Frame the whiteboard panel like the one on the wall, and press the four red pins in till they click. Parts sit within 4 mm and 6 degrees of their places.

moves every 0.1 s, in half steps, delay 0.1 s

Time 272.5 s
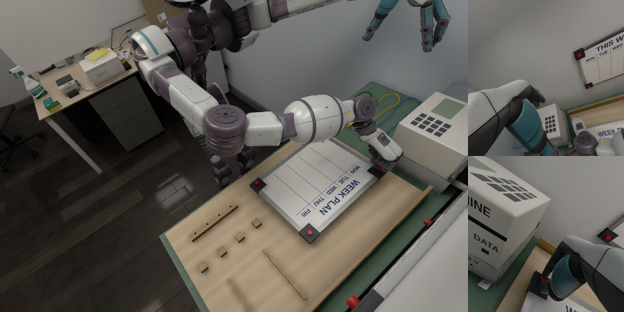C549 R599699392505600497561495421001t521543653i524572655m509555579e470623378 L587593409500600500422500562119t522514652i530370654m506370654e600593522

R500504500
hold
hold
R500508500
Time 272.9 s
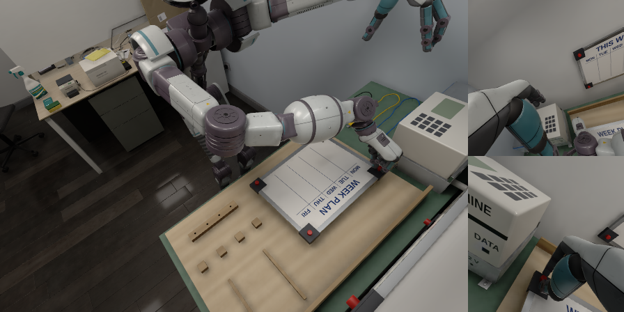C549 R599700392505600497561494421001t521543653i524572655m509555579e470623378 L587593410500600500422500562119t522514652i530370654m506370654e600593522

R500512500
R500516500
R502516498
hold
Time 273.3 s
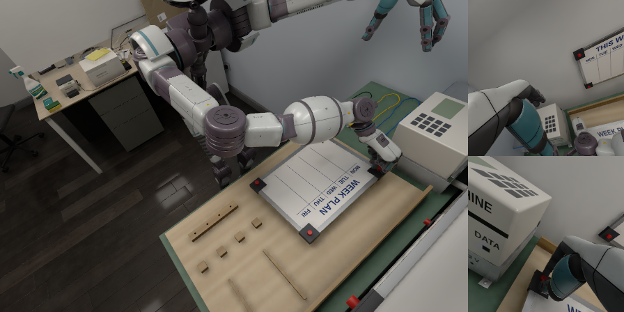C549 R599701393505600497561494421001t521543653i524572655m509555579e470624379 L587593410500600500422500562119t522514652i530370654m506370654e600593522

R500512500
hold
hold
R502506498t504515495i503485495
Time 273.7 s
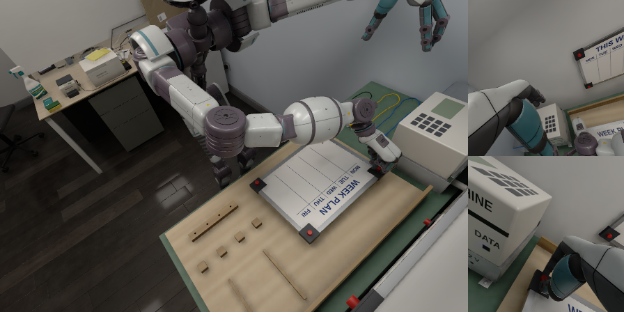C549 R599701393505600497561494421001t521543653i524572655m509555579e470625379 L587593410500600500422500562119t522514652i530370654m506370654e600593522

R502502498t501505499i501495499
R502502498t500499500i500501500
R502500500
R500494500e502490500
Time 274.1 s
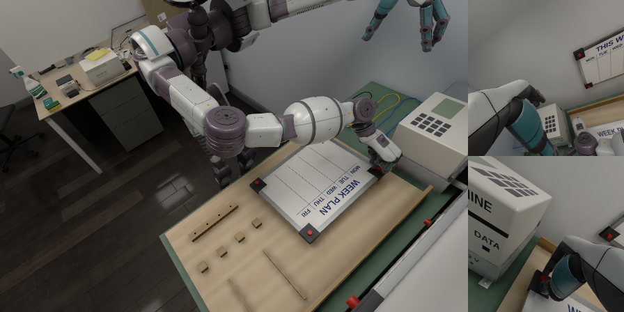C549 R599701392505600497561495421002t521541653i524573655m509555579e470625379 L587593410500600500422500562119t522514652i530370654m506370654e600593522

R500484500t500500499i499501500e498484498
R500468500t500498500i499503500e500478498
R500460500t500493500i499507500m500499503e500476498
R500456498t500490501i499510500m500500505
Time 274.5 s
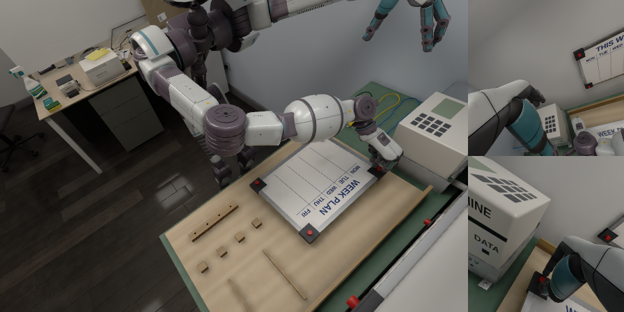C549 R599698393505600497561495421004t521540653i524575655m509555579e470622378 L587593409500600500422500562119t522514652i530370654m506370654e600593522

R500464500t500489500i498512500m500497507
R500480500t500489500i498512500m500500508
R500492500t501488500i499511500
Rt500488500i499511500m500501506
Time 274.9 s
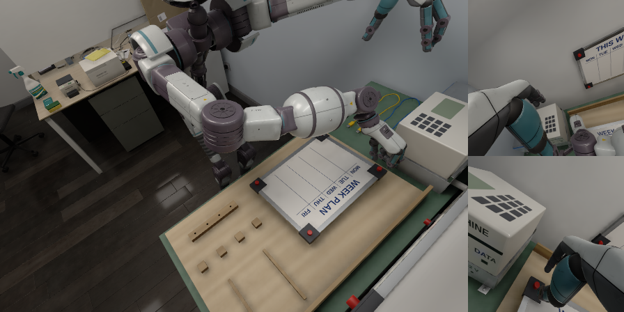C549 R599691393505600497561494421019t521530653i522586655m509553585e469618378 L587593410500600500422500562119t522514652i530370654m506370654e600593523

Rt500488500i499511500m500500504
Rt500488500i500511500m500500503
Rt500488500i500511500 Lt513492503i501494498m500498500
Rt500489500i500511500 Lt552461499i502482492m500487498
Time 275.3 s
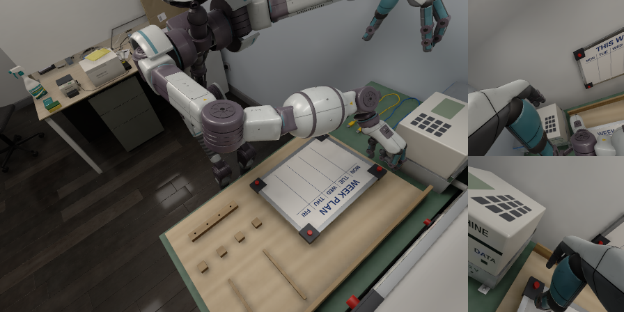C549 R599691392505600497561495421041t521516653i521600655m509554592e469618378 L587593409500600500422500562119t522514652i530370654m506370654e600593522

Rt500489500i500511500 Lt573423480i505464478m500462489
Rt500489500i500511500 Lt557396454i507460470m500449477
Rt500488500i500511500 Lt504394441i506469473m501464481
Ri500508499 Lt477429457i503485484m501483487
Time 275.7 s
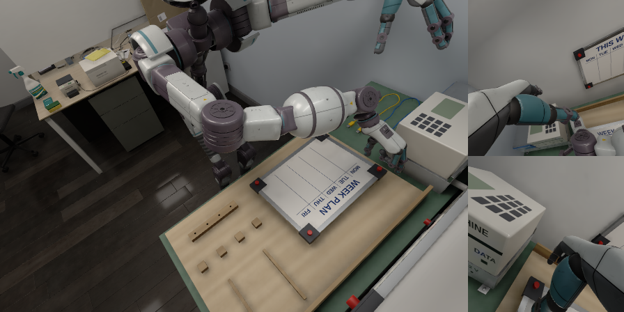C549 R599691392505600497561495421065t521500653i521616655m509554592e469618378 L587593409500600500422500562088t597444635i534339636m506333645e600593522

Lt481470482i501496496m500491490
Lt490495500i497506506m500498498
Lt496513510i490539527m499531518
Lt487530515i489580534m499598519
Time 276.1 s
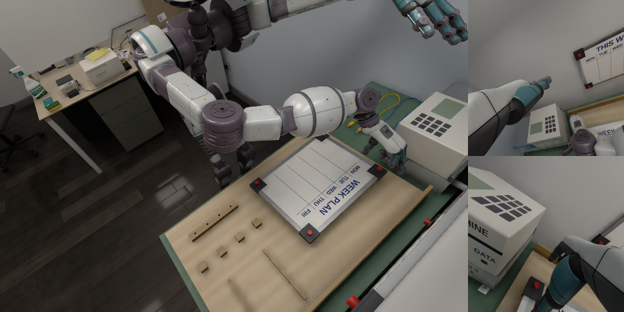C549 R599691392505600497561495421077t521491653i521624654m509554592e469618378 L587593409500600500422500562036t579377595i537328626m506313629e600593522

Lt474546511i492593523m502623473
Lt460555496i497571505m503592447
hold
Lt481522493
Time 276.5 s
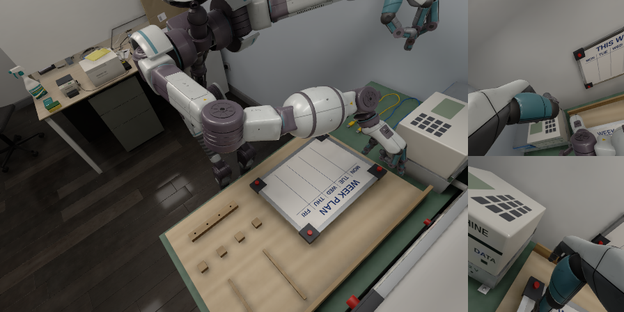C549 R599691392505600497561495421077t521491653i521624654m509554592e469618378 L587593409500600500422500563000t551420609i525421658m507439617e600593522

Lt491505495m500502492
Lt497503497i500503499m500500494
Rt513509502i501507498m499500505 Lt498503498m500500495
Rt552538498i505524490m498507530 Lt498502498i501506498
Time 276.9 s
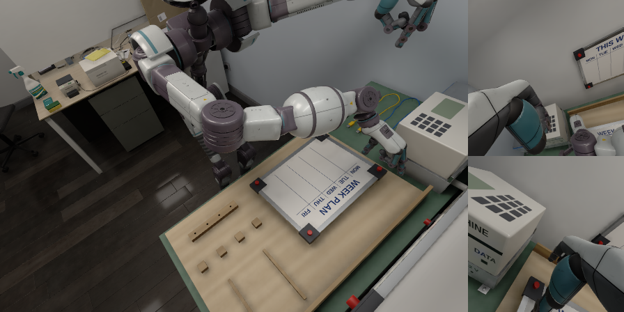C549 R599691392505600497561495421077t521491653i521624654m509554592e469618378 L587593410500600500422500562000t532442602i525433656m508446596e600593523

Rt573573478i510541477m496553560
Rt557599454i512538475m497618539 Li501506499
Rt505602441i512530475m499625501 Li501504499
Rm502584473 Li500501500
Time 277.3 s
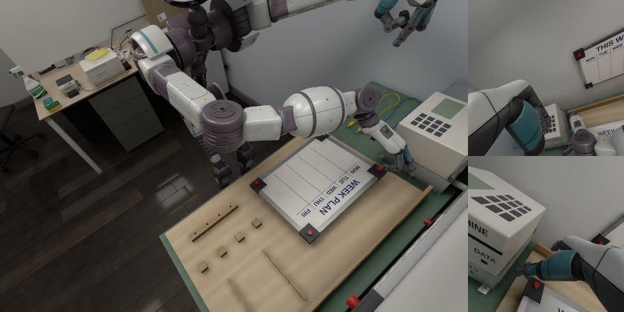C549 R599691392505600497561495421055t596558635i530662635m504605654e469618378 L587593409500600500422500562000t530445599i526440654m508445593e600593522

Rt478530482i504506494m502519488
Rt491505498i498493507
Rt494489509i490459530m499458523
Rt488471515i488420536m499401508
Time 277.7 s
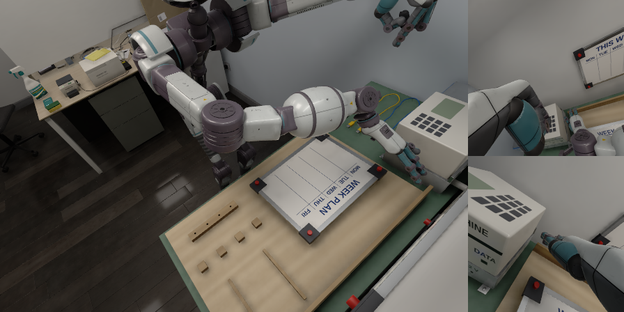C549 R599691392505600497561495421035t579624594i537676621m506683633e469618378 L587593409500600500422500562000t530445600i526440654m508445593e600593522

Rt475455513i492399522m502384468
Rt462446498i498422504m503417444
Rt467457492i501456495m503469455
Rt479475492i501485496
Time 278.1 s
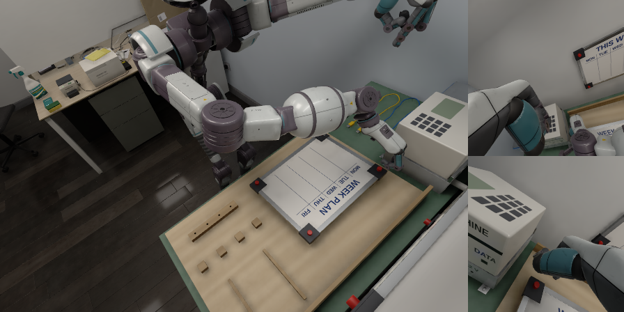C549 R599691393505600497561495421000t552582608i525574657m507560616e469618378 L587593409500600500422500562000t530445600i526440654m508445593e600593522

Rt489494493i501496499m500498492
R498500500t495500497m500500494 L500502500
R478500500500496500500t498500498 L503522496498504500500
R451498499498490498500t498500498 L506550491496510499500
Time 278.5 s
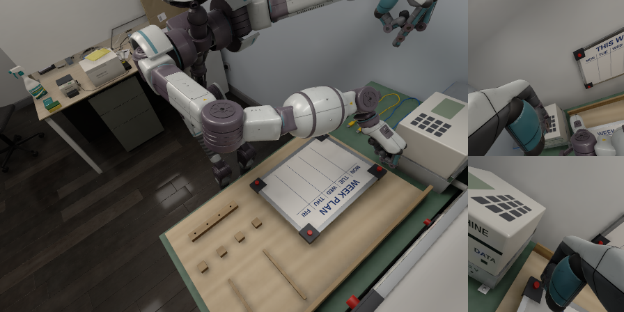C549 R598691392505600497561495421000t531555601i526562654m508554595e469618378 L587593409500600500422500562000t530445600i526440654m508445593e600593522

R422498495499484496500e419490446 L509582485494514497500
R401498495499478494500e399486440 L510600481493518497500
R389496495499476496500e383488439 L510612481491522496500
R387494497499476496500e380490447 L512610482488522498500
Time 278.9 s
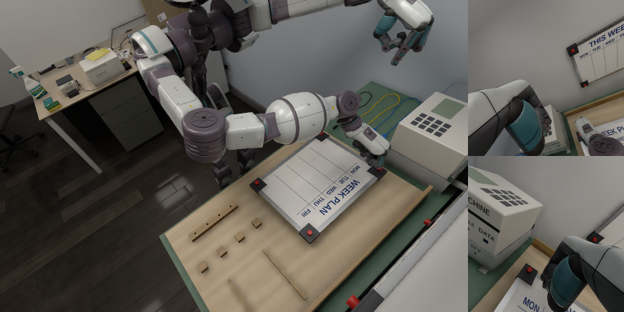C549 R584691392508600496569491428000t529555600i526561654m508555593e454616368 L589609407502600497428504570000t530445600i526440654m508446593e602603528

R386498499501476496500e375494452 L514614482490520498500
R388496499501474494500e371494459 L514612482490520498500
R387498497501474494500e370494467 L512616480490522498500
R387496495499476496500e368494475 L512614480490522498500
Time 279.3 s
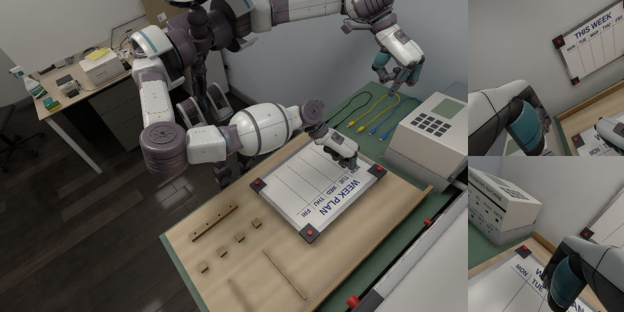C549 R561689391514599496580487442000t529555600i526561654m508555593e428615358 L591632403503599490440510579000t530445600i526440654m508446593e602615536

R387496497499476496500e367494483 L512614480490520498500
R389496497501474494500e361494490 L514612482488520498500
R389498497503474494500e360494498 L514614482488522500500
R387498495503476496500e360490506 L514614480488522500500
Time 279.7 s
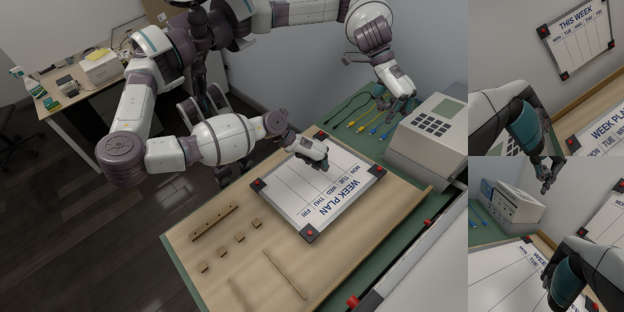C549 R538688389519598497588482457000t529555600i526561654m508555593e401614354 L593655398502598483453516587000t530445600i526440654m508446593e602625543

R389496495503476496500e361488516 L516614481490520500500e494540519
R389496495503476494500e361486524 L516612481490520500500e492538511
R389496495503476494500e363482533 L513594484490518500500e493532505
R389498497503476494500e368478540 L508572489492512500500
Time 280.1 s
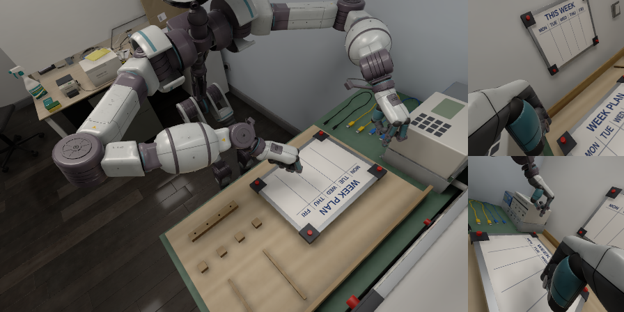C549 R516688388522598500594479473000t529555600i526561654m508555593e372612357 L596679394499597476467522592000t530445600i526440654m508446593e600634546

R391496496503476494500e371474547 L505540493496506499500
R391496494503476494500e380468553 L503518496498504500500
R409496495501480494500e403476549 L500504498
R436498496501486496500e432494538
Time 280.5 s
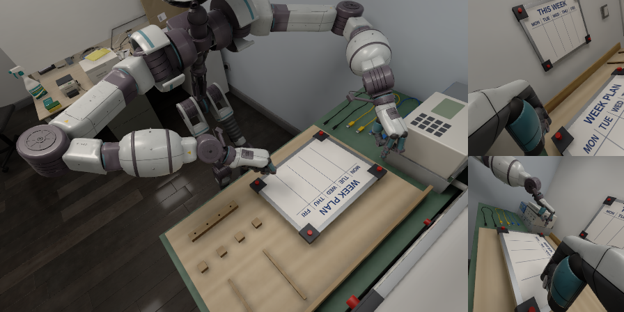C549 R492688387525597505596476490000t529555600i526561654m508555593e345608366 L597688392497596473473526593000t530445600i526440654m508446593e600637546

R466498498502490500500e463504522
R484502497e482510511
R496500497502498500500e493506505
R498502498500500500500e502496500
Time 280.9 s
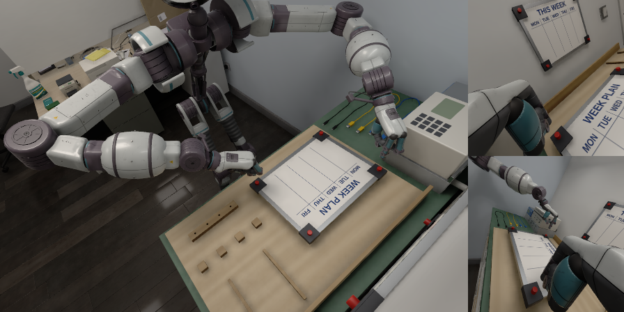C549 R483688387525596507597475497000t529555600i526561654m508555593e334608372 L597689392497596472473526593000t530445600i526440654m508446593e600638547

R500502500e502498498
hold
hold
L500500500
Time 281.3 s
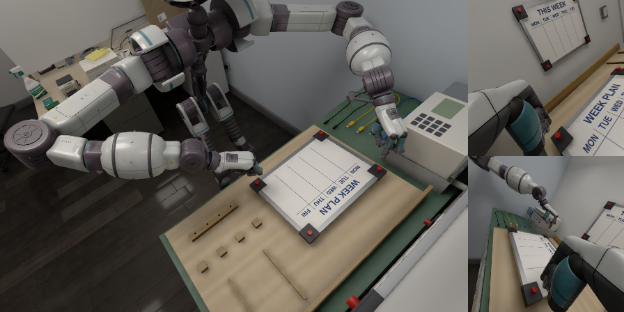C549 R483688387525596507597475497000t529555600i526561654m508555593e334608372 L597689392497596472473526593000t530445600i526440654m508446593e600638546

Le498514502
Le492536500
Le488550500
Le488550500
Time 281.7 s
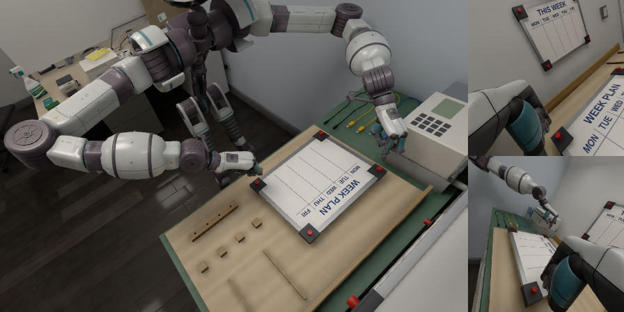C549 R483688387525596507597475497000t529555600i526561654m508555593e334608372 L597689392497596473473526593000t530445600i526440654m508446593e599641547

L500502500e486552499
Le484552497
Le482552497
L500502502e481556494
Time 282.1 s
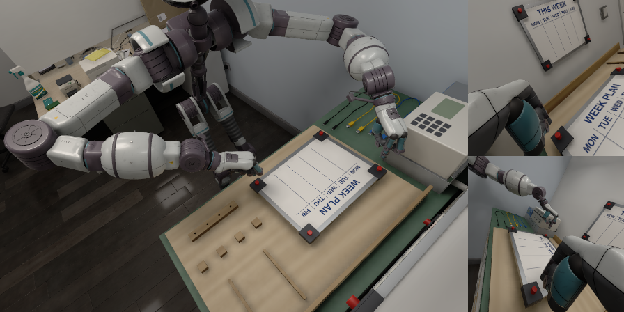C549 R483687387525596507597475497000t529555600i526561654m508555593e334608372 L597689392497596472473526593000t530445600i526440654m508446593e596652546

Le477558492
L500502500e476558489
Le474558487
Le470560484
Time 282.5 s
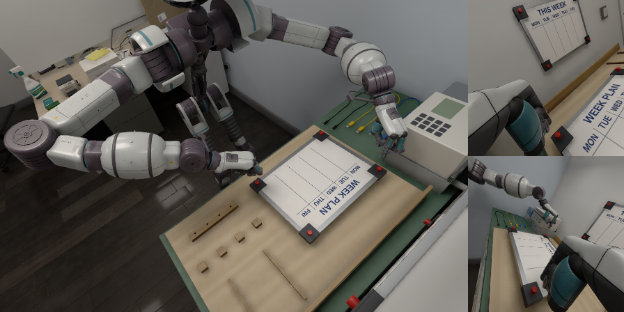C549 R483687387525596507597475497000t529555600i526561654m508555593e334608372 L597689392497596472473526593000t530445600i526440654m508446593e591663545

L500500500e469562482
Le465562479
L500504502e462564476
Le461560472
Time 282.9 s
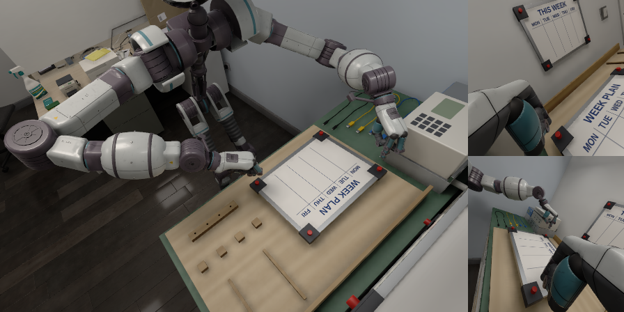C549 R483688387525596507597475497000t529555600i526561654m508555593e334608372 L597689392497596472473526593000t530445600i526440654m508446593e585676542

Le470544478
hold
L500500500
hold
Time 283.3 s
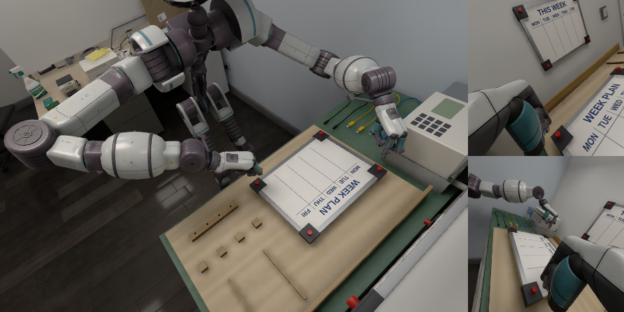C549 R483688387525596507597475497000t529555600i526561654m508555593e334608372 L597689392497596472473526593000t530445600i526440654m508446593e579685538

hold
hold
R498526500 L500520500
R498550500 L500542498
R500560500 L500556498502500500500
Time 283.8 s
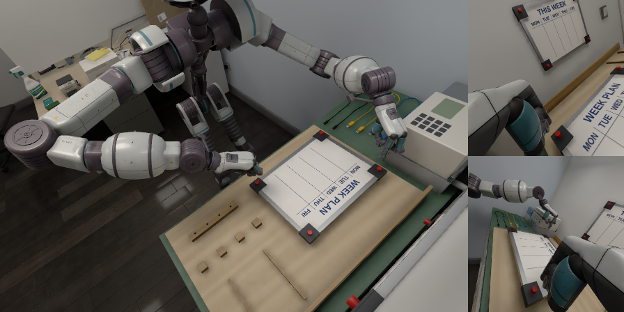C549 R483689387525596507597475497000t529555600i526561654m508555593e334609372 L597690392497596472473526593000t530445600i526440654m508446593e579685538

R502548500 L502548498
R500534500 L500538500
R500522500 L500526500
R500516500 L500516500
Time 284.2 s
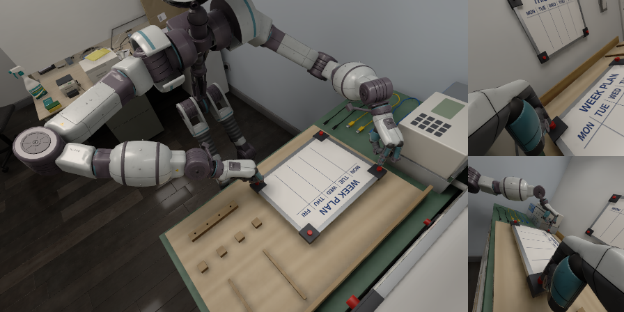C549 R483700387525596508597475497000t529555600i526561654m508555593e337614371 L597700392497596473473525593000t530445600i526440654m508446593e576688539

R498518502i500499500 L500516500
R498524502 L500516498
R498528500i500497499 L500520498
L500524498
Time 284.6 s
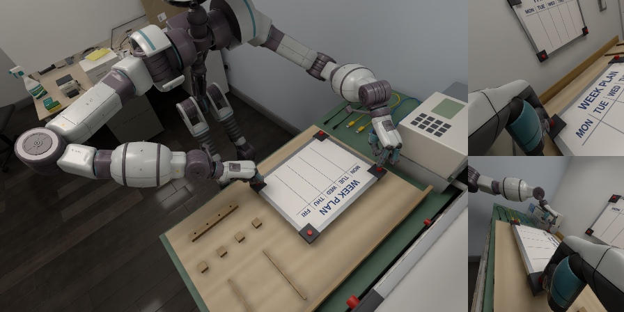C549 R483701387527596507596473497000t529555600i526562654m508555593e337615370 L597702392497596472473526593000t530445600i526439654m508446593e576689540

R500522498 L500528498
L501528496
Li500502499
hold
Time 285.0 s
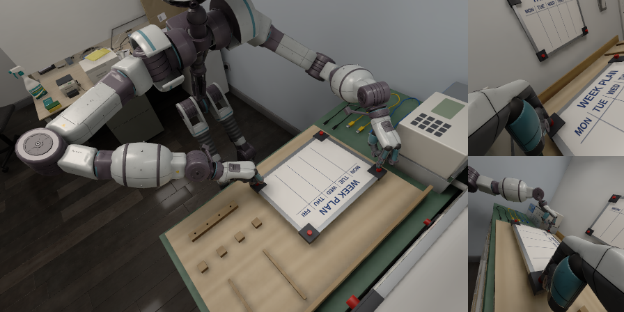C549 R483701387527596507596473497000t529555600i526560654m508555593e337615370 L597704392498596471473527593000t530445600i526439654m508446593e575690540

hold
R500510498 L500510498i500501500
R500496498 L500496498i500500501
R500476498i500498499e496476501 L500476498i500501500
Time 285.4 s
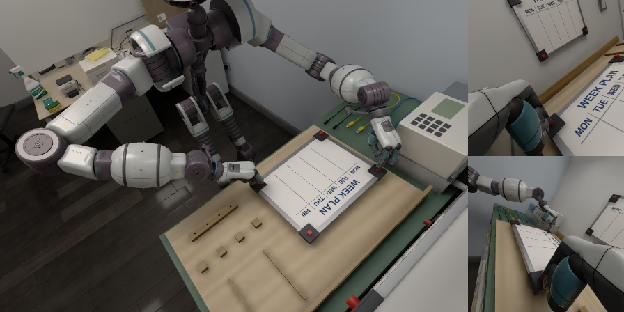C549 R483701387527596507596473497000t529555600i526560654m508555593e337615371 L597703392498596471473527592000t530445600i526439654m508446593e575690540

R503452496 L500452500i501504499
R511432486500504500500i499500500 L489432516500506500500i500502499
R524432470500508500500i500501500 L475430534500514500500
R545456445500516500500i500501500 L461454558500524500500i500501500
